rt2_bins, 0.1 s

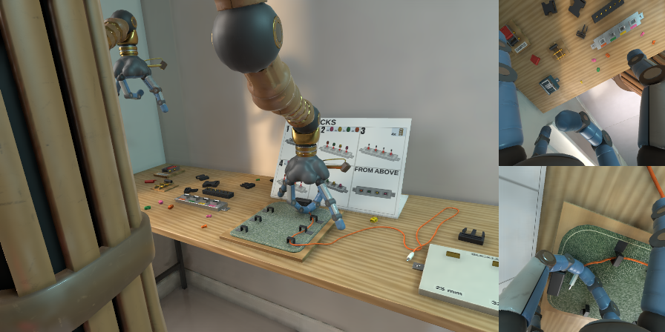R 542 -255 16, 2 2 -100, -76 65 0, 0, tips 0 -9 165, 139 0 163, 0 5 165, -139 0 163. L 577 341 344, 0 0 -100, 0 -100 0, 195, tips 0 110 179, 144 0 159, 0 -110 179, 26 0 114. Base. Camera -325 -431 419, 89 36 -27, 36 -93 -8

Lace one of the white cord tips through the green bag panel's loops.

0 128 128 128 128 128 128 255 128 128 128 127 128 129 128 128 128 128 128 128 128 128 128 128 128 128 0 128 128 128 128 128 128 128 128 128 128 128 128 128 128 128
